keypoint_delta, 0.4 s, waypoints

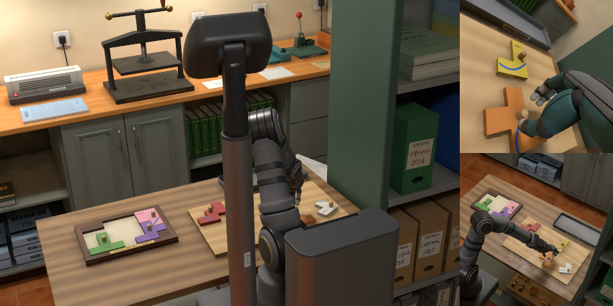R 148 939 1549, 0 100 0, 34 0 94, 33, tips 13 17 104, 17 62 105, 4 63 105. Base. Camera 1851, -2 44 90, 100 5 0

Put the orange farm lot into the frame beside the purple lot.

R500522500501499505498499496t500503500i500496500m500497500
